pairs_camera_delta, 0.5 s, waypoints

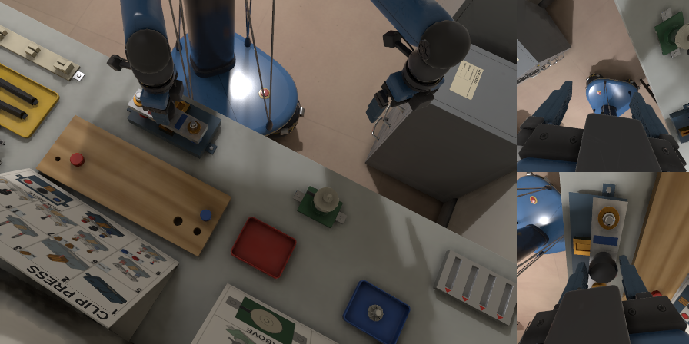R -205 -142 972, -7 30 95, -19 93 -31, 52. L 283 -136 914, -7 30 95, -93 33 -17, 94. Base. Camera 1011, 7 -31 -95

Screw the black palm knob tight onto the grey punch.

R: position x=-1 y=+0 z=-1 rotation rx=+3.8 ry=-18.8 rz=-59.1 | L: position x=-1 y=-1 z=-1 rotation rx=+0.0 ry=+0.1 rz=+0.0 | base forward=+0 left=+0 turn_left=+0.0
